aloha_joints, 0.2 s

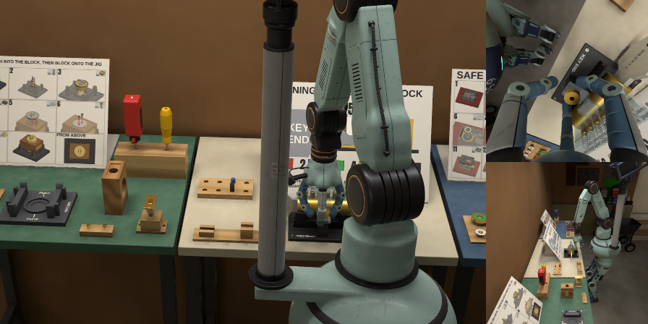R joints -20 20 142 0 19 19, 258 103 79, -9 0 -100, 100 1 -9, 39, tips 0 -25 147, 21 13 146, -29 17 148. Torso joints 318. Base. Camera -1268 192 1163, 85 5 -53, 7 -100 1
[-0.347, 0.341, 2.483, 0.008, 0.336, 0.328, 0.28, 0.000, -0.025, 0.147, 0.021, 0.013, 0.146, -0.029, 0.017, 0.148, 0.318, 0.000, 0.000, 0.000]

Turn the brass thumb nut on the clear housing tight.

[-0.369, 0.336, 2.495, 0.017, 0.329, 0.341, 0.17, 0.000, -0.025, 0.147, 0.021, 0.012, 0.146, -0.016, 0.010, 0.144, 0.318, 0.000, 0.000, 0.000]
